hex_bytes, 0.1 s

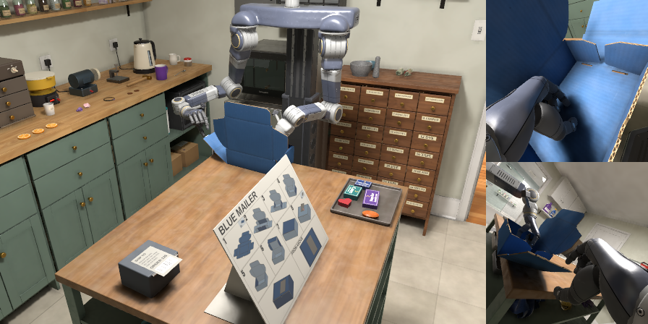R -183 713 1748, 40 67 -63, 36 -74 -56, 31, tips 15 15 125, 15 79 125, 7 44 74, -10 41 66, -21 40 60. L 68 789 1584, -7 98 19, 92 -1 40, 13, tips 16 -28 123, 16 -68 124, 6 -43 72, -10 -41 65, -22 -39 59. Base. Camera 1685, -1 45 89, 100 2 0

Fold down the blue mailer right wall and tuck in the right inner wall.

800800800800800800ADF800800800800800800800800800800800800800800800800800800800800800CB7800800800800800800800800800800800800800800800800800800
